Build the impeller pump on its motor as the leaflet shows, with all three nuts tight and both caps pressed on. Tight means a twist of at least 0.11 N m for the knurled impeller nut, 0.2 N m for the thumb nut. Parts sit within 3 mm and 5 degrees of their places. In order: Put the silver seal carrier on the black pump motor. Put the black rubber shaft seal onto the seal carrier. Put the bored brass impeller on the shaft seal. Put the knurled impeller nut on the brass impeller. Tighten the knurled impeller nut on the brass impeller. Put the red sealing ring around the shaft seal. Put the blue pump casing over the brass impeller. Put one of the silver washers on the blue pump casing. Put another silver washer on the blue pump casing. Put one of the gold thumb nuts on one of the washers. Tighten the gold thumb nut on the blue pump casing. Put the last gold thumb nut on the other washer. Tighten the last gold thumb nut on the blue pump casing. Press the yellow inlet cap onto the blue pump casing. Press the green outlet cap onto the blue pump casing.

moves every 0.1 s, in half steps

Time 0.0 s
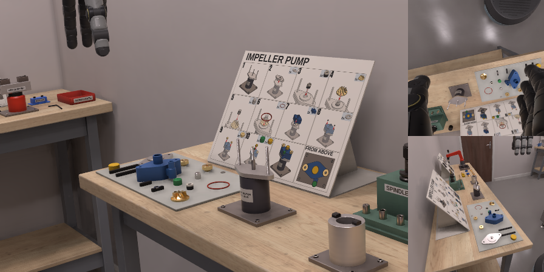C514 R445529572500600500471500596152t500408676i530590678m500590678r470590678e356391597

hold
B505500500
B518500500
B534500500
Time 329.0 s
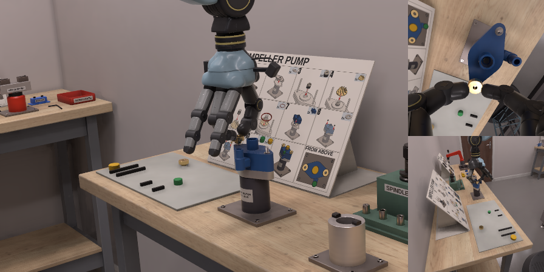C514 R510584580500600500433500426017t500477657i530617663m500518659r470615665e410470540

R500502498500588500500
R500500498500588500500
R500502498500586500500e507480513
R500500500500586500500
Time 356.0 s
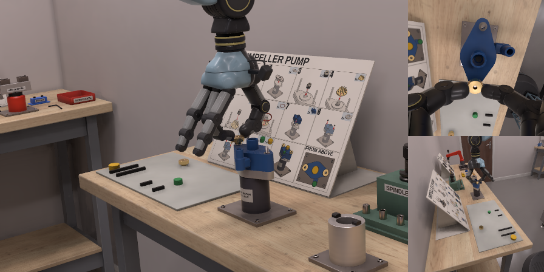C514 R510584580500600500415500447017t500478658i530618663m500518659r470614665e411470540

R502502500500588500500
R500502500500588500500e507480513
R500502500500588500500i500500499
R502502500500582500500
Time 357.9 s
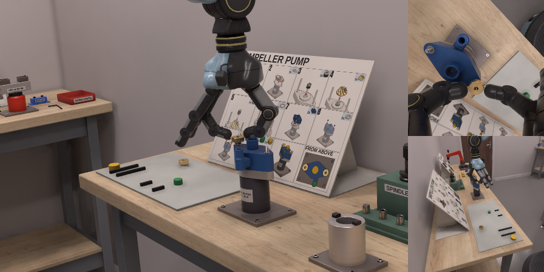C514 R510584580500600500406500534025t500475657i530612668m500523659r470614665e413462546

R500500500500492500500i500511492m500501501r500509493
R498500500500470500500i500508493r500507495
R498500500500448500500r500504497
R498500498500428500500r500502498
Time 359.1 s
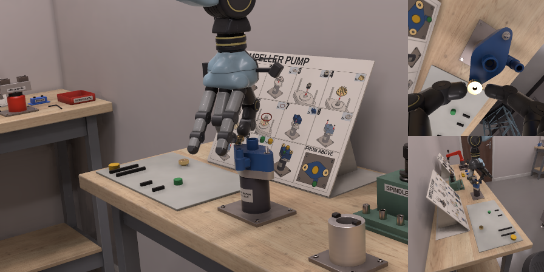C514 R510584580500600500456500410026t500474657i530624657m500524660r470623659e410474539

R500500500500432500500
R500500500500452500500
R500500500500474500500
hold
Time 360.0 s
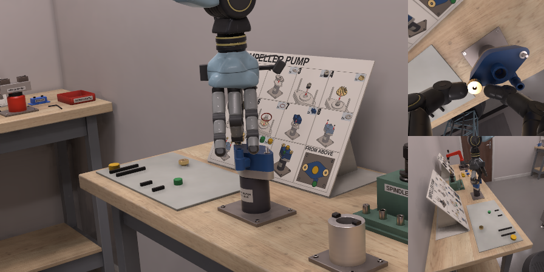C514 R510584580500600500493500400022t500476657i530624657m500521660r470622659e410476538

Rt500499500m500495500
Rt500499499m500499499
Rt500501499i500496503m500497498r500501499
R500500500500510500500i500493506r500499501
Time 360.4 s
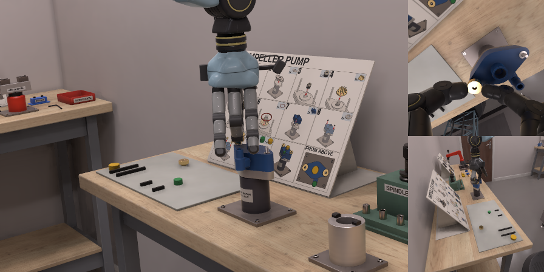C514 R510584580500600500493500400019t500476657i530623658m500518659r470621660e410476538

R498500502500534500500t500504499m500496498r500498501
R498500502500558500500i500494505m500497499r500498501
R500500502500574500500i500495504m500496499r500499501
R500500500500580500500t500503499i500495503m500495499r500494505e503486506
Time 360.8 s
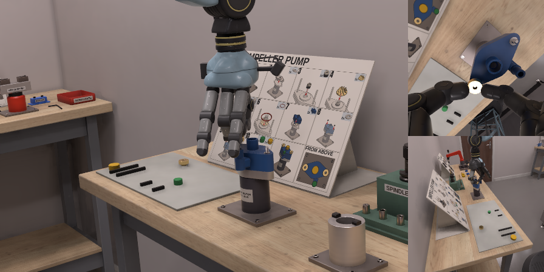C514 R510584580500600500457500410017t500477657i530616664m500518659r470619662e410473539

R500500500500582500500t500504499i500496503m500494498r500493505
R500502500500584500500t500505498i500495503m500493497r500497502
R502502500500586500500i500495503m500492497r500497502
R502502500500586500500t500506498i500494503r500495503
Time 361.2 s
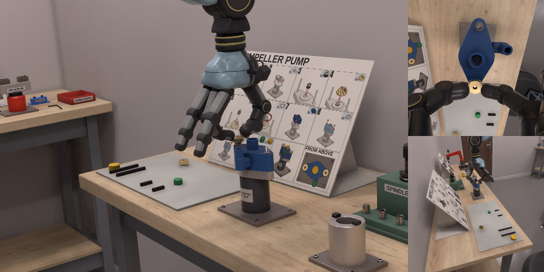C514 R510584580500600500413500451017t500478657i530610668m500518659r470614666e411469541

R502502500500586500500t500506497i500495503m500491496r500494504
R502502500500586500500t500507497i500495503m500490495r500494504e507480513
R502504500500584500500i500495503m500489495r500494504
R502504500500568500500i500495503m500488494r500494503
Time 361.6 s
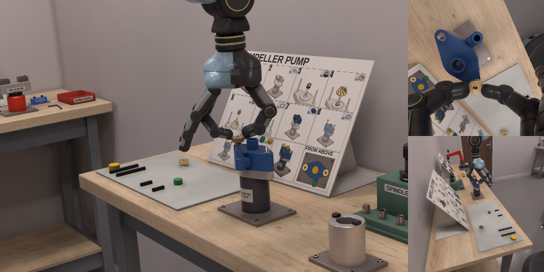C514 R510584581500600500401500512016t500478658i530603672m500518659r470606671e412464544

R502504498500548500500t500508496i500495503m500487494
R502504498500526500500i500495503m500486494r500496502
Ri500496502m500487494r500494503
hold
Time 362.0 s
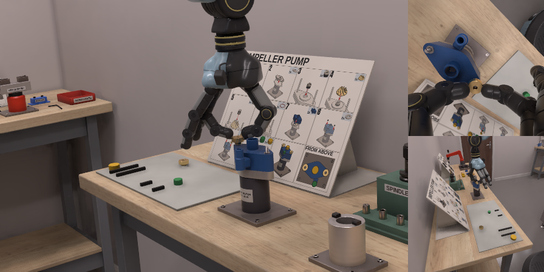C514 R510584581500600500406500535016t500478658i530598675m500518659r470600674e413462546

Ri500497501r500495502
Rt500506497i500499501m500490496r500498501
Rt500502499i500501500m500496499r500501500
Rt500499500m500500501r500503499
Rm500501500
Rt500498500
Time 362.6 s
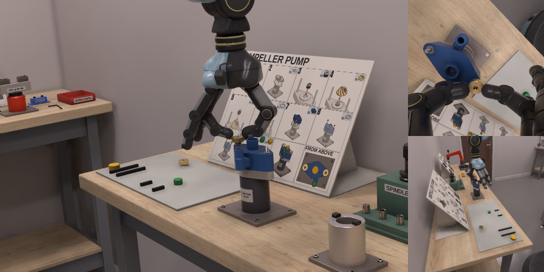C514 R510584581500600500406500535018t500478658i530597676m500519659r470598675e413462546

Rt500498500m500502500
Rt500496500m500504501
Rm500505501
R500500500
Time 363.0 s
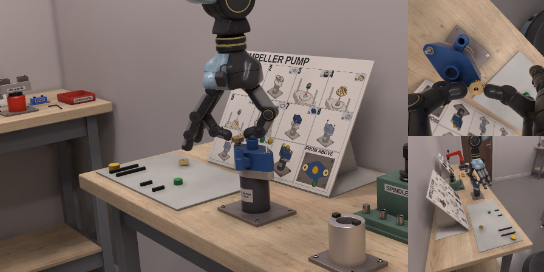C514 R510585580500600500406500535025t500474658i530597676m500523660r470598675e413462546

Ri500508496r500508496
R500498500500494500500i500516491r500516490
R500498500500474500500i500520487r500519487
R498500500500452500500i500517488r500515490
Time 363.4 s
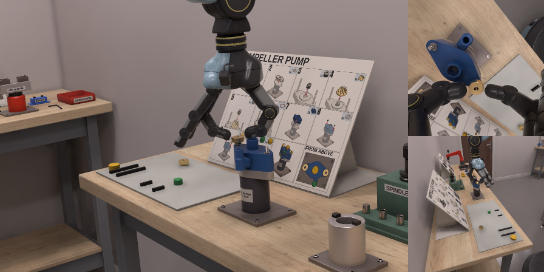C514 R510584580500600500403500523027t500473657i530614666m500524660r470615665e413463545

R498500500500432500500r500511492
R500502500500418500500i500507494r500507495e492528483
R500500500500412500500
R498500500500412500500i500503497
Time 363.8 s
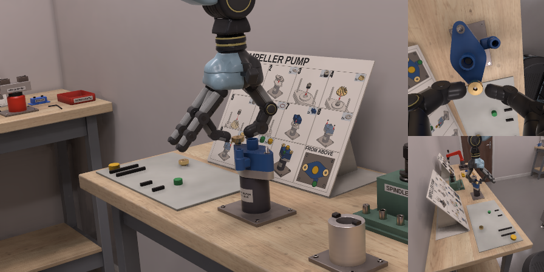C514 R510584580500600500407500464027t500473658i530623658m500524660r470622659e411468542

R498500500500414500500r500502498
R500502500500416500500r500503497
R502500500500418500500
R500500500500418500500e495526486
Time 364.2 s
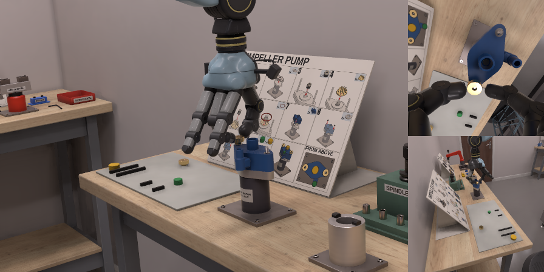C514 R510584580500600500445500416027t500473658i530624657m500524660r470622659e410472540

R500498502500416498500
R498500500500428498500
R498500500500446500500r500504496
R500500500500468500500
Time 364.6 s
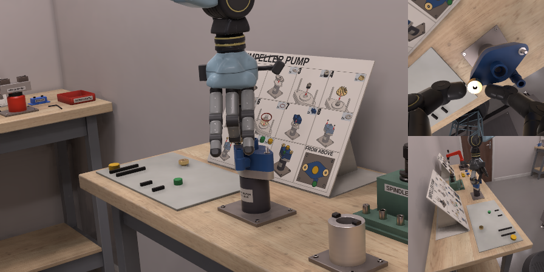C514 R510584580500600500490500401027t500473658i530625657m500524660r470622659e409476537

R502500500500486500500
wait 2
Rr500502498
Rt500504500m500497500
Rt500505500m500495500
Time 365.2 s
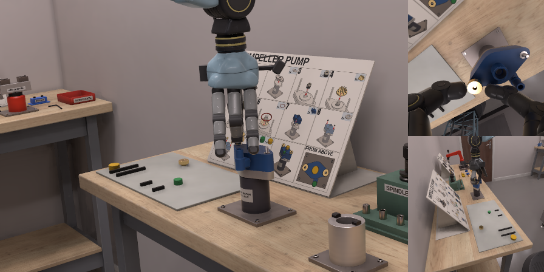C514 R510584580500600500493500400026t500474658i530625657m500524660r470621660e409476537

Rr500503497
Rt500499500m500495500
Rt500499500m500499500
Rt500502499i500497503m500496498r500502498
R498500502500516500500i500494505m500497498r500500499
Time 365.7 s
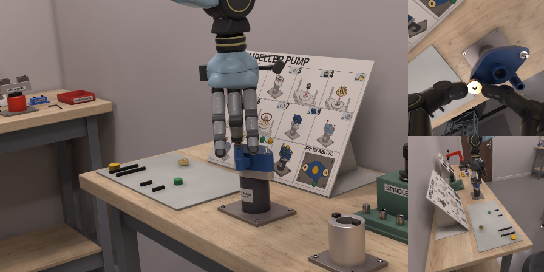C514 R510584580500600500493500400019t500476658i530624657m500519660r470620661e409476537

R500500502500540500500t500504499i500493506m500496499r500499500
R500500502500562500500
R500502500500574500500i500495504m500496499r500502498e503488508
R498502500500582500500
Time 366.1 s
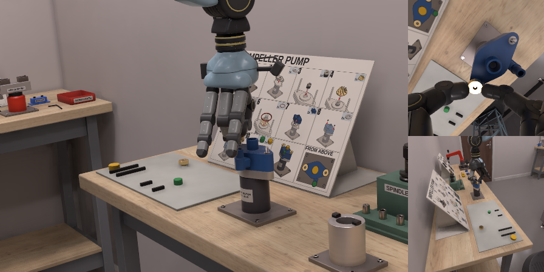C514 R510584580500600500454500411017t500478657i530617663m500518659r470614666e410474539

R498502500500584500500
R500502500500584500500r500505496
R500502500500584502500
R500502502500586500500e507482511
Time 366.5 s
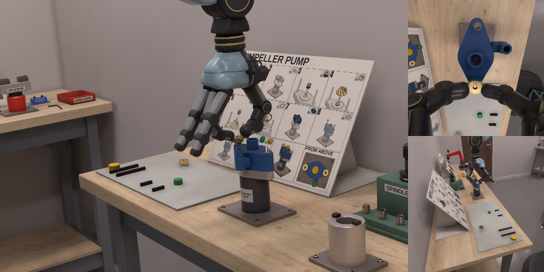C514 R510584580500600500411500454017t500477658i530615665m500518659r470614666e411469541

R500502502500586500500
R500502500500586500500
R502502500500582500500
R502502500500564500500
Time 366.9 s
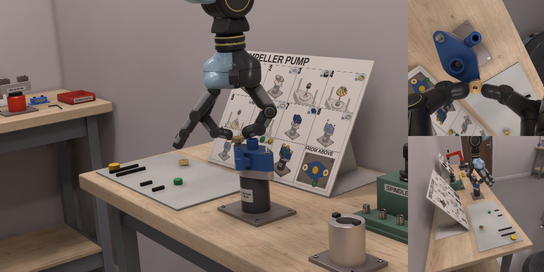C514 R510584581500600500401500515017t500478657i530615665m500518659r470615665e412464544

R502502500500544500500
hold
R502502500500506500500
hold
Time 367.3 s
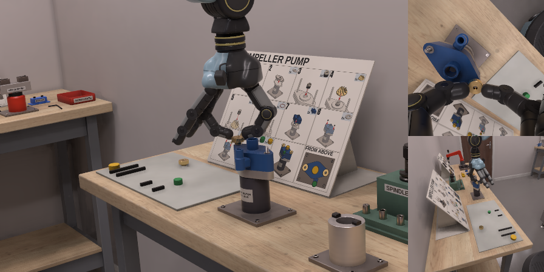C514 R510584581500600500406500535017t500478657i530615665m500518659r470615665e413462546

hold
Rm500497499r500502498
Rt500501500m500499500r500501500
Rt500499500m500501500
Rr500501499
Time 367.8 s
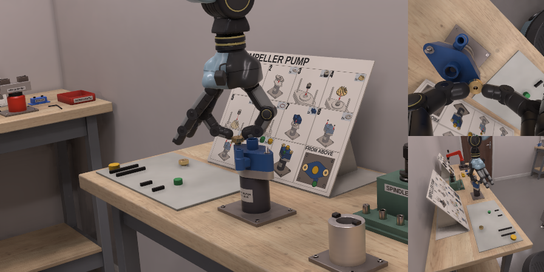C514 R510584581500600500406500535018t500478657i530615665m500519659r470614665e413462546

Rt500498500m500501500r500500501
R500500500t500498500m500502500r500501500
Rt500496500m500504501
Rt500497500m500504501
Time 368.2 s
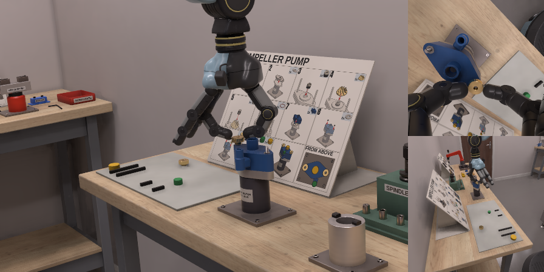C514 R510584581500600500406500535023t500475657i530615665m500522659r470615665e413462546

Ri500504497r500505496
Ri500507495r500507494
R500500500500492500500i500507494r500507494
R500500498500470500500i500505495r500505495
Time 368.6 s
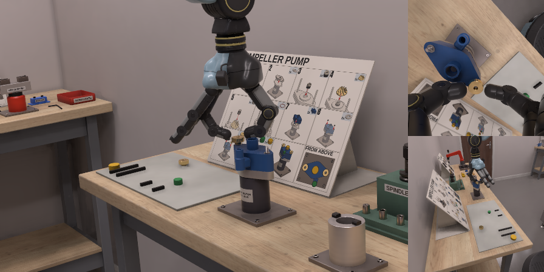C514 R510584581500600500405500530026t500474657i530620661m500523660r470622660e413463545

R500500498500446500500i500505496r500504497
R500500500500428500500i500505496
R500500502500418500500
R500500502500414500500i500503497e494530482
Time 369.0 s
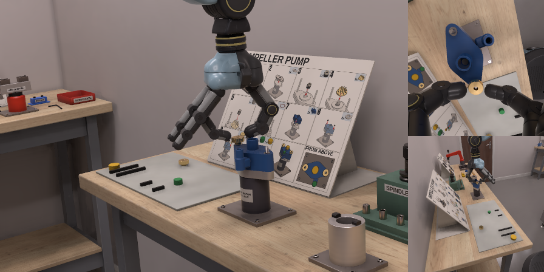C514 R510584580500600500403500477026t500473657i530623658m500523660r470625657e412466543

R498500500500412500500
R498502498500414500500
R500500500500416500500
R500500502500416500500
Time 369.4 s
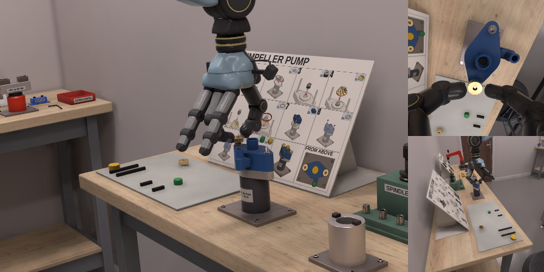C514 R510584580500600500435500424026t500473657i530624657m500523660r470624657e410472540

R500500500500416500500
R500500498500418500500
R500500500500432500500e495522490
R498500502500450500500
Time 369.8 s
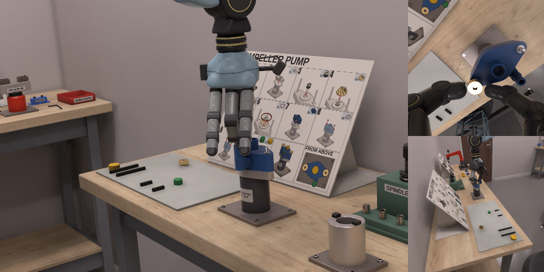C514 R510584580500600500485500401026t500473657i530624657m500523660r470624657e410476538

R498500500500472500500
hold
R500500502
R500500502500500500500
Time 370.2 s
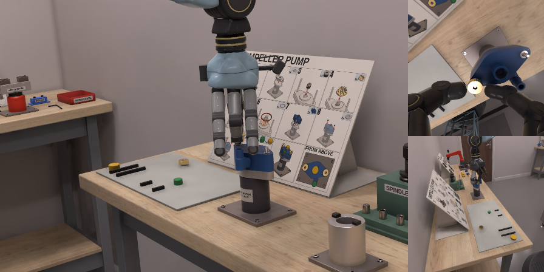C514 R510584580500600500493500400026t500473657i530624657m500523660r470624657e409477537

hold
Rt500501500m500499500
R500500500t500505500m500496500
Rm500495500
Rm500495500
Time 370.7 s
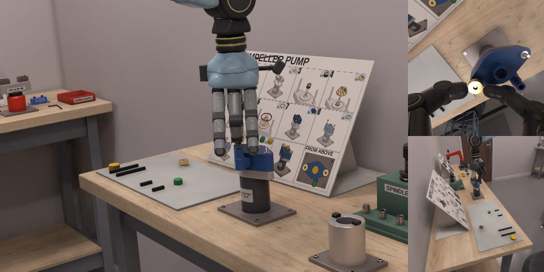C514 R510584580500600500493500400020t500477657i530624657m500520660r470624657e409477537

Rt500500501m500496500
Rt500501499i500499501m500496498r500499501
R500500500500502500500i500495505r500496503
R500500500500520500500t500503498i500493506m500495497r500495504
R500500502500544500500m500495498r500495504
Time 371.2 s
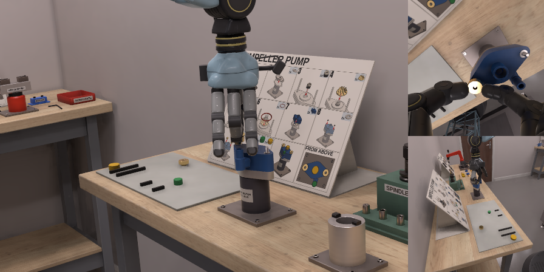C514 R510584580500600500487500401018t500477657i530621661m500518659r470621660e409477538

R500500502500564500500t500503499m500496499r500494505
R500502500500578500500i500497502r500494504
R500502500500584500500i500496503
R500502500500584500500r500498501e503484508
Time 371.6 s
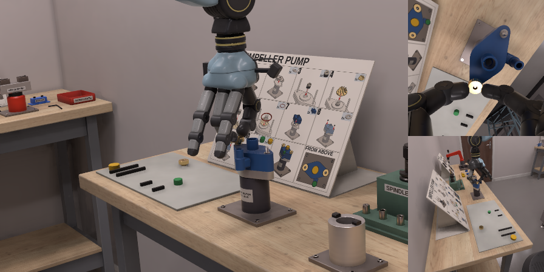C514 R510584580500600500439500421017t500477657i530616664m500518659r470614665e410472539

R500502500500584500500
R500502500500584500500
R500502500498586500500
R502502500500586500500
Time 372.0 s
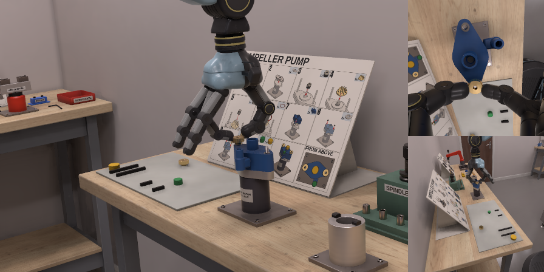C514 R510584580500600500404500472017t500477657i530614666m500518659r470614665e411468542

R502502500500586500500t500503499i500499501m500495498r500499501e507482513
R502500500500578500500
R502502500500560500500
R502500500500538500500t500503499m500494498r500498502
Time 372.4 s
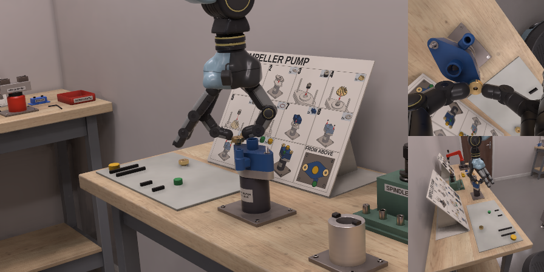C514 R510584580500600500404500527017t500478657i530613666m500519659r470613666e412464545

R502500502500518500500r500497502
hold
Rr500497501
R502502500r500499501
Rt500502499m500497499
Rt500501500m500499500r500501500
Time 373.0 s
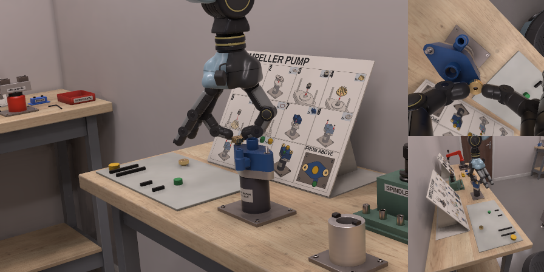C514 R510584580500600500406500535017t500478657i530613667m500519659r470610669e413463545

Rt500499500m500501500
hold
Rt500498500m500501500
Rt500498500m500502500
Rt500496500m500504500
Rm500504501
Ri500502498r500502498
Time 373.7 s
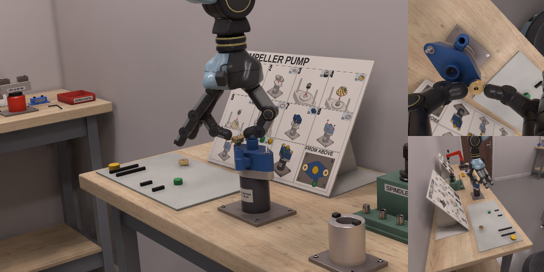C514 R510584580500600500406500534025t500475657i530613667m500523659r470610668e413463545

Ri500507495r500508494
R498500500500488500500i500509493r500511492
R498500500500466500500i500508493r500510492
R498500500500442500500t500500501i500505496r500506495
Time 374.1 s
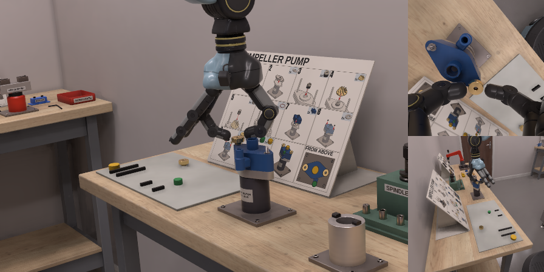C514 R510584580500600500403500524027t500474657i530622660m500524660r470621660e412464545

R500500500500426500500i500503497r500503497
R500500502500416500500i500505496r500503497
R500500500500412500500r500505496e494530482
R500500500500412500500i500503497
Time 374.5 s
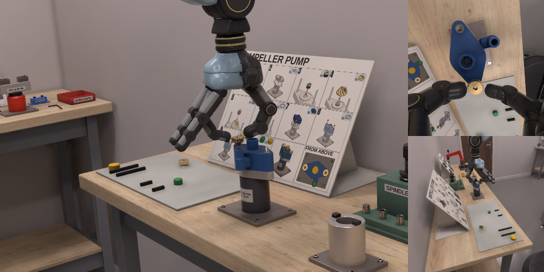C514 R510584580500600500406500465027t500474658i530624658m500524660r470620661e411469542

R498502498500416500500i500501499
R500500500500416500500
R500500502500416500500
R500498500500416500500
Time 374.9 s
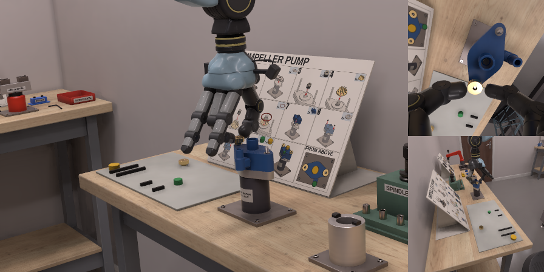C514 R510584580500600500444500417027t500474658i530625657m500524660r470623659e410473539

R500500498500420500500e493522489
R498500498500436500500
R500500500500454500500
R500498502500476500500
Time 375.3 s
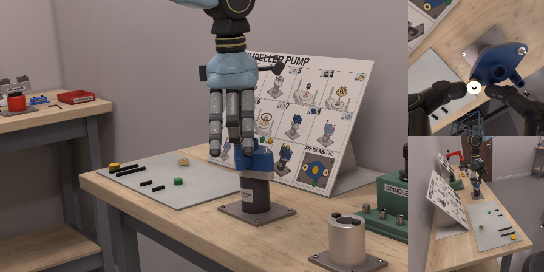C514 R510584580500600500489500401027t500474658i530625657m500524660r470623659e409477537

R500500502500492500500
R500500500
hold
Rt500502500m500498500r500502498
Rt500505500m500495500
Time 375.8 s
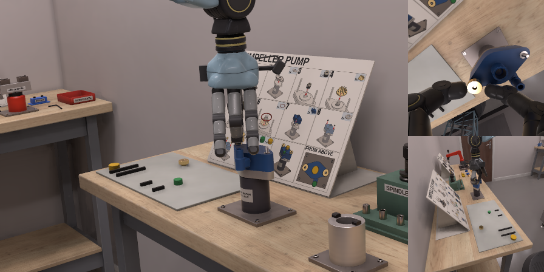C514 R510584580500600500493500400025t500475658i530625657m500523660r470623659e409477537

hold
Rt500499500m500495500r500502498
Rt500500499m500499499
Rt500502498i500497503m500496498r500501499
R500500500500504500500i500495505m500497498r500499501
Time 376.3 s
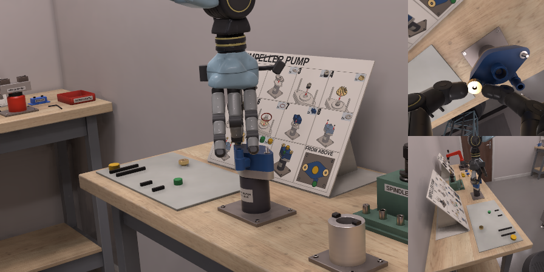C514 R510584580500600500493500400019t500476658i530625657m500519659r470622660e409477537

R500500500500524500500t500504499m500496499r500498501
R500500500500548500500r500498501
R500500500500568500500i500498502r500499501
R500500500500580500500i500498502r500495504e503486508
